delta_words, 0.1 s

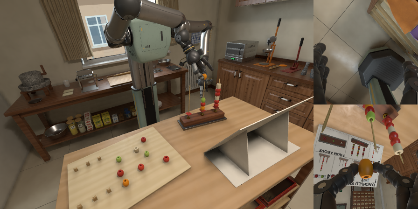R 228 278 751, 44 84 -31, 58 0 82, 21, tips 0 -20 144, 23 87 140, 0 18 146, -23 86 140. L 378 621 1216, 11 99 -13, -45 -7 -89, 126, tips 0 76 145, 23 -74 147, 0 -74 147, -23 -74 147. Base. Camera 1431, -5 50 87, 100 9 0

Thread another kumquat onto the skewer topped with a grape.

R right 10 up 3 away 18 tipaway 0 close 15t500504499i500500500m500494498r500500500 L right 0 tipaway 0 B500500500
